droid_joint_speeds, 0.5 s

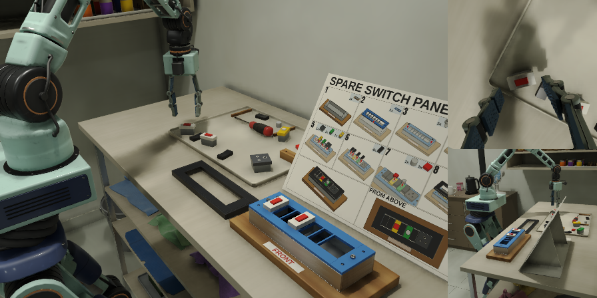R joints -24 38 4 94 -3 48 -17, 506 241 90, 0 1 -100, 71 -70 0, 64. Torso joints 379. Base. Camera -73 -866 545, 49 76 -44, 82 -56 -6

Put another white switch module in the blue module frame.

[-0.01, 0.12, 0.00, 0.01, -0.01, -0.14, 0.01, 0.54, 0.000, 0.000, 0.000, 0.000]
